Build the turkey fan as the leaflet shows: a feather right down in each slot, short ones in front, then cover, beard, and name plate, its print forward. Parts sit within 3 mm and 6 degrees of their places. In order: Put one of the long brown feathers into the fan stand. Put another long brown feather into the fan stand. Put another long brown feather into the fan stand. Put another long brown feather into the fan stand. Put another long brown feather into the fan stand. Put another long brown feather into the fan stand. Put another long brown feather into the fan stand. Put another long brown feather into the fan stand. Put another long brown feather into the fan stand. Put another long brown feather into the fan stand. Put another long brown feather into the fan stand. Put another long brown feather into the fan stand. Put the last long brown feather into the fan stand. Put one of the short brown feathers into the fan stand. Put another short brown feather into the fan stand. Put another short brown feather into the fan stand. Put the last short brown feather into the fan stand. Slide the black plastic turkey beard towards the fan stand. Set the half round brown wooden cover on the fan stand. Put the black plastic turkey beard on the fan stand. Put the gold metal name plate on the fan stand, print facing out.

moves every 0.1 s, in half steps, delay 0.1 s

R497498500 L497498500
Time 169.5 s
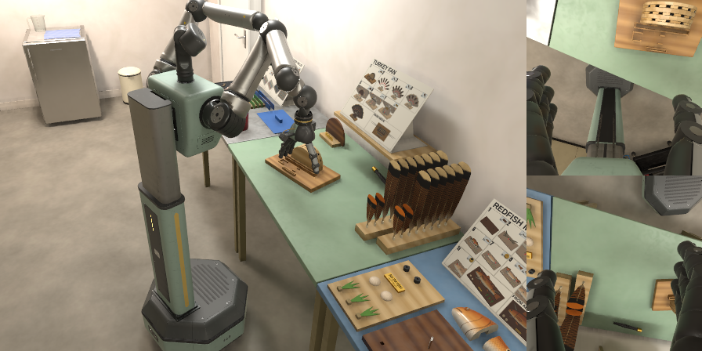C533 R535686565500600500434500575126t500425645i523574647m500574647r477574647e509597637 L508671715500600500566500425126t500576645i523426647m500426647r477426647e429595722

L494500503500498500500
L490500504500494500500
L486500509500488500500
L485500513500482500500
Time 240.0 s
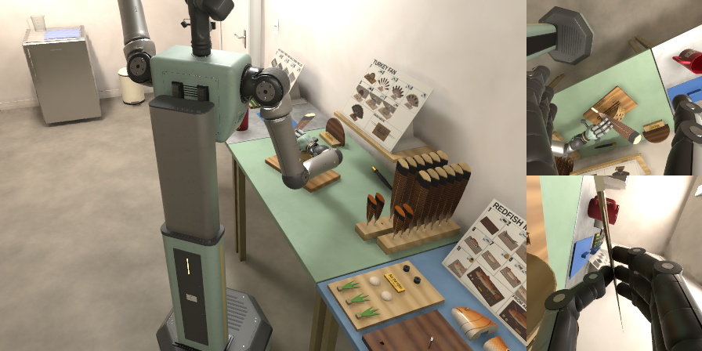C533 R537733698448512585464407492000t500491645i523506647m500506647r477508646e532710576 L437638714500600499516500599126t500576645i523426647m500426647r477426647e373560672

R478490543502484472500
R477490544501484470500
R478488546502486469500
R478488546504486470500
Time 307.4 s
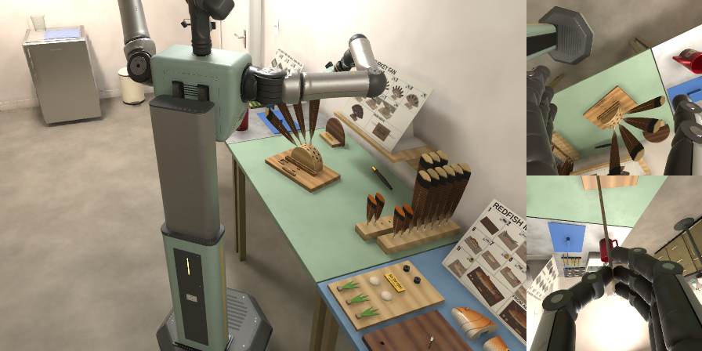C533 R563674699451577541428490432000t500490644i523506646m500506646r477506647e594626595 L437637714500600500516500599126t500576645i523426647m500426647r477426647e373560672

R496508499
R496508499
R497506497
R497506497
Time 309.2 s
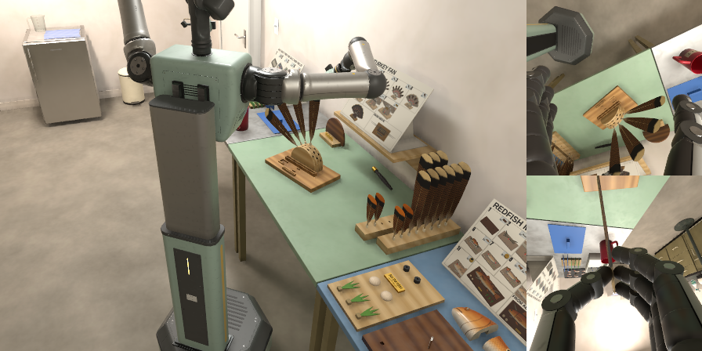C533 R563677700451577541428490432001t500489645i523507647m500507647r477507647e594627595 L437637714500600500516500599126t500576645i523426647m500426647r477426647e373560672

Rt500496500i500504500m500504500r500504500
Rt500491500i500508500m500508500r500509500
Rt500491500i500510500m500510500r500510500
Rt500494500
hold
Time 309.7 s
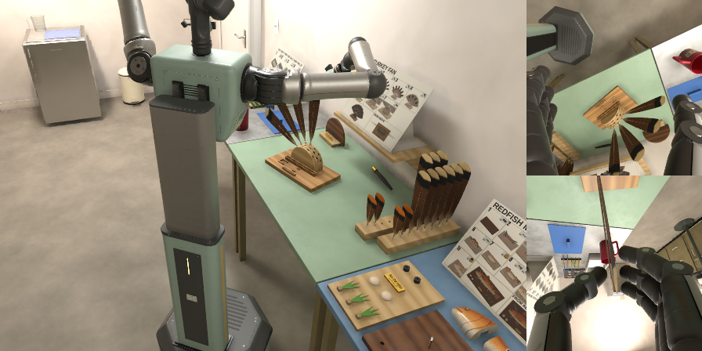C533 R563677699451577541428490432015t500482645i523515647m500515646r477515647e594627595 L437637714500600500516500599126t500576645i523426647m500426647r477426647e373560672

hold
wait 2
R503490494
R508482489
R515472479
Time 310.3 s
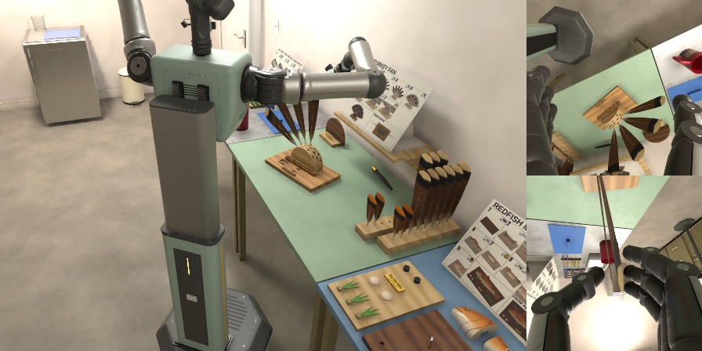C533 R564676699451577541428490432020t500480645i523518647m500518647r477518647e594627595 L437637714500600500516500599126t500576645i523426647m500426647r477426647e373560672

R521468470500502500500
R526476450499504499500
R529488430494506497500
R533496417491508497500t500501500
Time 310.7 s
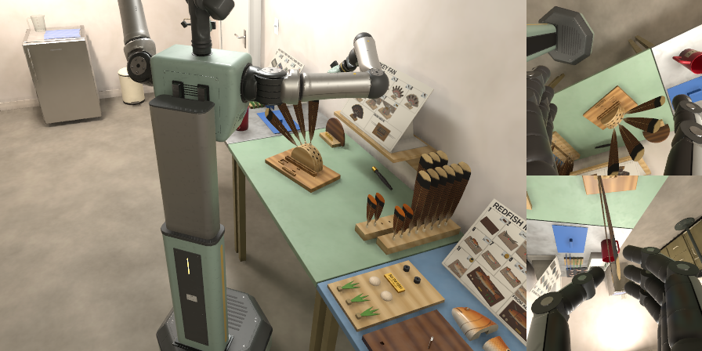C533 R570671691452577541426490434020t500480645i523518647m500518647r477518647e594625585 L437638714500600499516501599126t500576645i523426647m500426647r477426647e373560672

R534500410491508497500
R533502406493508496500
R533500406493508496500t500499500r500499500
R533500406491506497500t500500501i500499500m500499500
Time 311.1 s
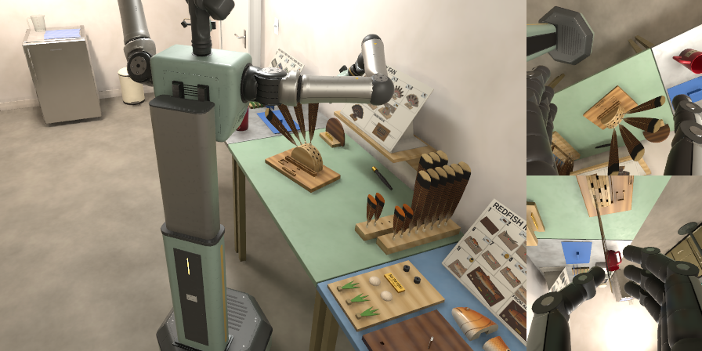C533 R578671671457581540421488439019t500481645i523518647m500518647r477518647e593624568 L437637714500600499516500599126t500576645i523426647m500426647r477426647e373560672

R531502413491506497500
R527502432493506496500t500501500
R519500452493504496500
R514500460494502497500e495490482
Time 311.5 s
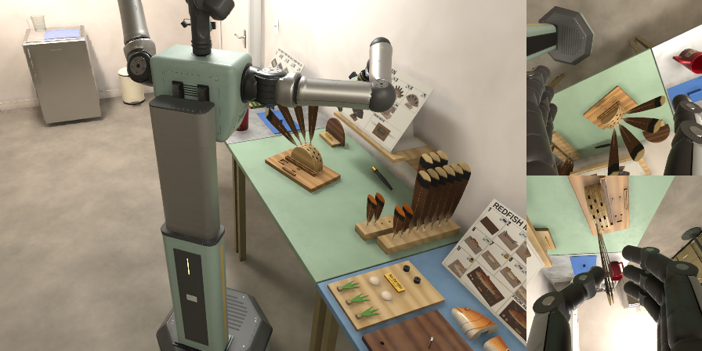C533 R585672655460584538418487444019t500481645i523517647m500517647r477517647e591623558 L437637714500600500516500599126t500576645i523426647m500426647r477426647e373560672

R514500463494502497500
R519502452493504496500e490476473
R533502432491506494500e482464461
R544504412489506492500e477452455
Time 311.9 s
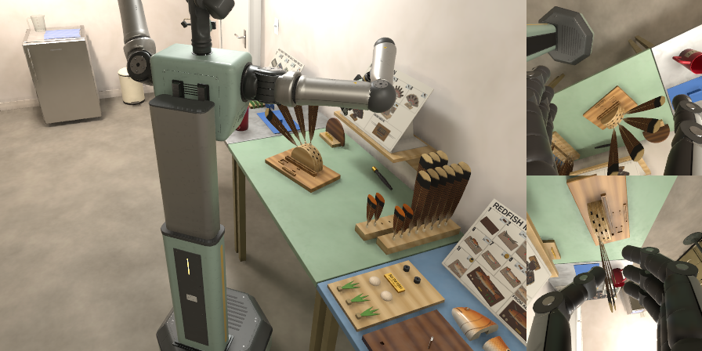C533 R589673646463586535417486446018t500481645i523517647m500517647r477517647e588618551 L437638714500600499516501599126t500576645i523426647m500426647r477426647e373560673

R548502405486506489500e474444458
R548504410486506489500i500499500m500499500e474436469
R548506416483506489500e473426479
R550506420483506489500e472418492
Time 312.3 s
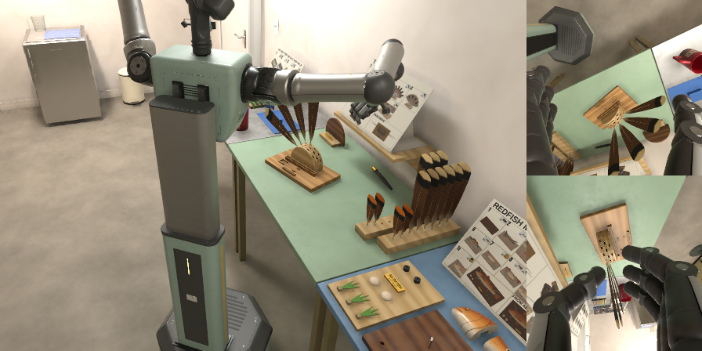C533 R601674626471592527413487452018t500481645i523517647m500517647r477517647e582604542 L437637713500600500516500599126t500576645i523426647m500426647r477426647e373560673

R550508423481504488500e469416503
R553508423483504486500t500501500r500499500e469416515
R554506421481504485500e475428520
R555504420481504485500
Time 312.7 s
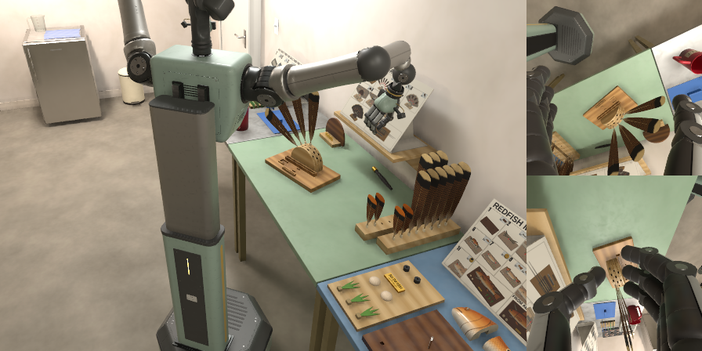C533 R613676609480597515411489456017t500482645i523516647m500516647r477517647e575587544 L437638714500600499516501599126t500576645i523426647m500426647r477426647e373560672

R555508420481504485500
R555510420481504485500t500501500i500499500m500499500r500499500
R555508423481504485500
R557508424480504486500
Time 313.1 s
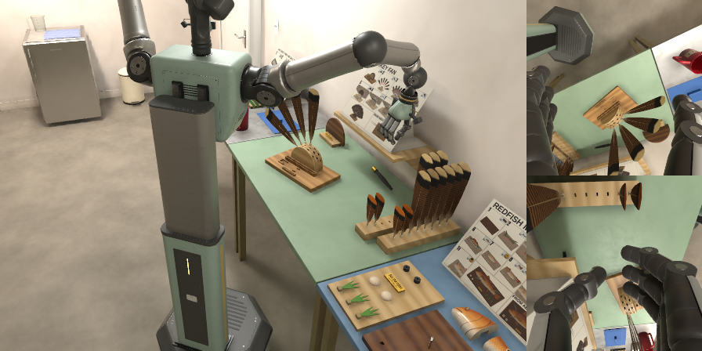C533 R624678594490599504409492460016t500482645i523516647m500516647r477516647e574583546 L437637714500600500516500599126t500576645i523426647m500426647r477426647e373560673

R553506423480504486500
R550510426483504486500
R547520431487504487500
R539530443491502492500
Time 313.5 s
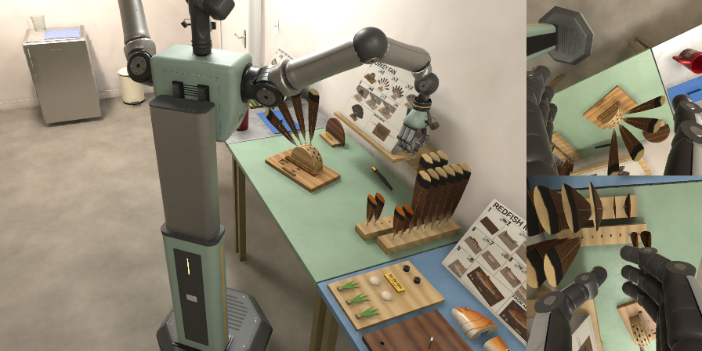C533 R638681576500599489407497463015t500483645i523515647m500515646r477515647e576582550 L437638714500600499516500599126t500576645i523426647m500426647r477426647e373560673

R530534454
R522530469
R512522479
R504514487
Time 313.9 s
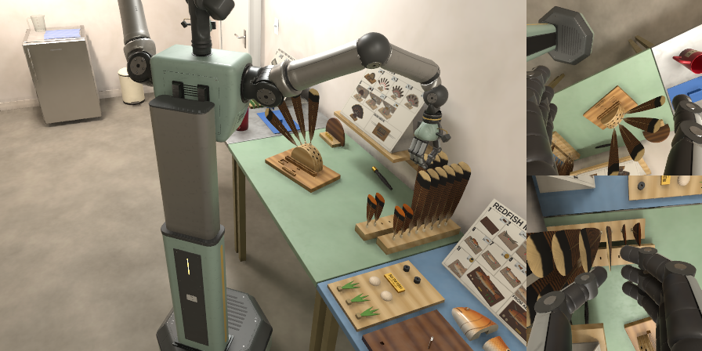C533 R645688567502599487407498464015t500483645i523515647m500515646r477515647e578587550 L437637714500600500516500599126t500576645i523426647m500426647r477426647e373560673

R500504494
hold
hold
hold
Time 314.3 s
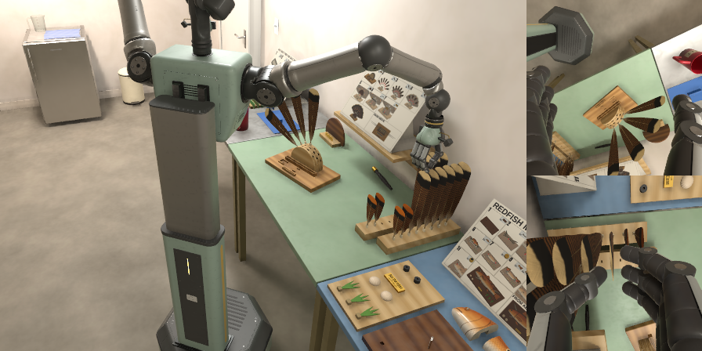C533 R646690566503599487407498464015t500483645i523515647m500515646r477515647e579587550 L437638714500600499516500599126t500576645i523426647m500426647r477426647e373560673

R497504497
R499510499499500501500
R497516500
R496522501
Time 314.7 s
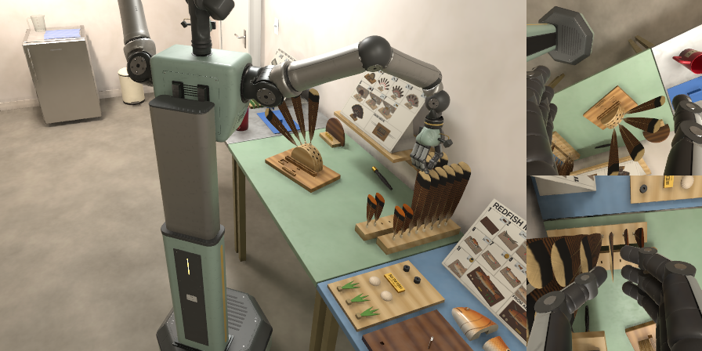C533 R646691566502599486407497464015t500483645i523515647m500515646r477515647e580589551 L437637714500600500516500599126t500576645i523426647m500426647r477426647e373560673

R496524499
R496522499
R496518499
R496512496
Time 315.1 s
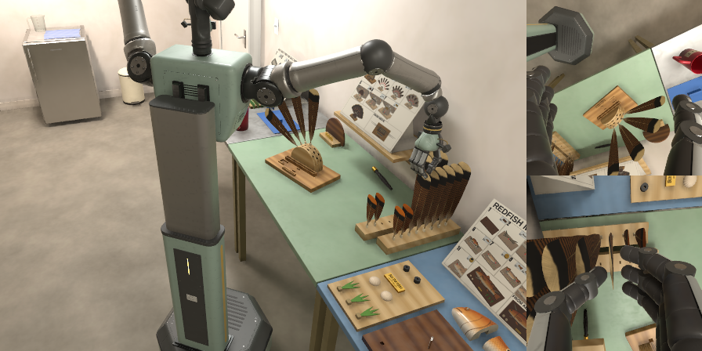C533 R646696566502599486407497464015t500483645i523515647m500515646r477515647e581591551 L437638714500600499516500599126t500576645i523426647m500426647r477426647e373560673

R497504497
hold
Rt500501500i500498500m500499500r500498500
Rt500505500i500495500m500495500r500495500
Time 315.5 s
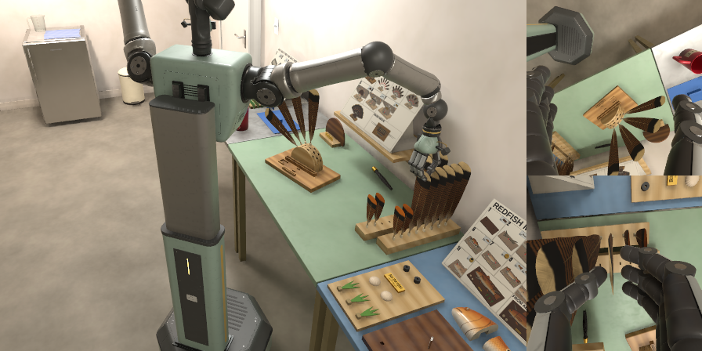C533 R646698566502599486407497464014t500483645i523515647m500515646r477515647e581592551 L437637714500600500516500599126t500576645i523426647m500426647r477426647e373560673

Rr500495500
Rt500505500i500495500m500495500r500495500
Rt500505500i500495500m500495500r500494500
Rt500505500i500495500m500495500r500495500
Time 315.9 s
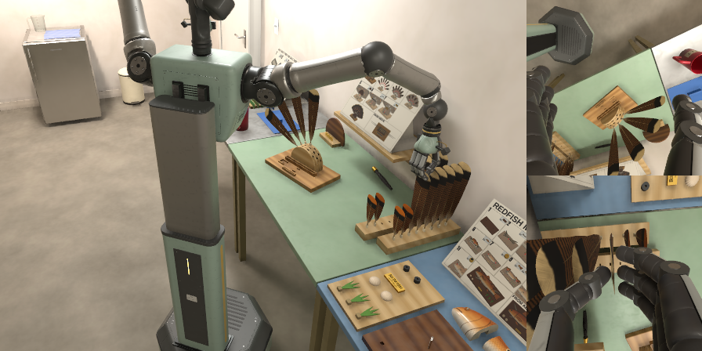C533 R646698566502599486407497464003t500488645i523509647m500510647r477509647e581592551 L437637714500600500516500599126t500576645i523426647m500426647r477426647e373560673

Rt500505500i500495500m500495500r500495500
Rt500501500i500499500m500499500r500499500
Rt500503498i500499499m500499499r500498499
Rt500507496i500497498m500498498r500496498
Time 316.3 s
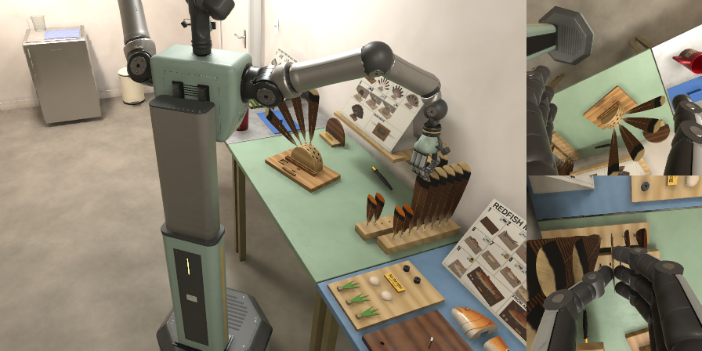C533 R646698566502599486407497464000t500490646i523507647m500507647r477507647e581592551 L437637714500600500516500599126t500576645i523426647m500426647r477426647e373560673

Rt500509496i500496498m500496498
Rt500508496r500496498
Ri500495498r500495498
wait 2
R496494499499500501500
R497488497499500504500
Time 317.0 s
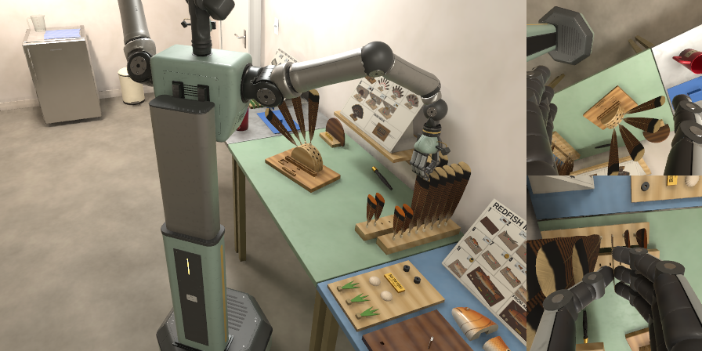C533 R646698566502599486407497464000t500491644i523507646m500507646r477506647e581592551 L437637714500600500516500599126t500576645i523426647m500426647r477426647e373560673

R497484497497500506500
R497480500496502507500
R497472500497502509500
R499466501499502507500
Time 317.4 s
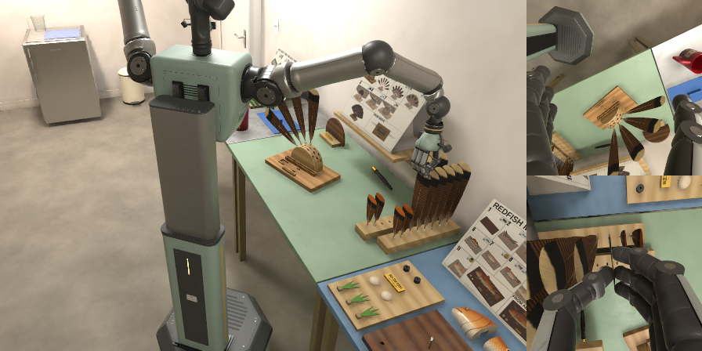C533 R646695566498599484407492465000t500491644i523507646m500507646r477506647e582592554 L437637714500600500516500599126t500576645i523426647m500426647r477426647e373560673

R494460506499502504500
R488462516
R478470534
R470482551e496482516
